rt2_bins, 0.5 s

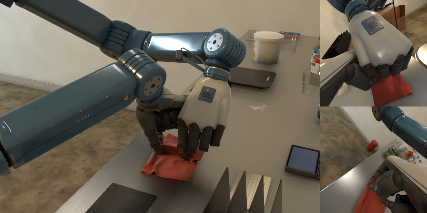R 663 221 21, 12 3 -99, -25 97 0, 0, tips 21 57 175, 24 77 177, 9 64 90, -14 61 80, -31 59 73. L 743 225 20, -13 -1 -99, -9 100 1, 0, tips 17 -58 174, 25 -77 177, 9 -64 90, -14 -61 80, -31 -59 72. Camera 1021 -496 530, -40 80 -44, 90 44 -1

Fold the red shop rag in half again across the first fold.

0 128 128 128 128 128 128 183 126 88 135 123 167 135 127 127 138 128 126 135 129 125 136 128 128 128 128 128 128 181 127 168 136 122 89 136 128 130 138 128 130 138 128 130 136
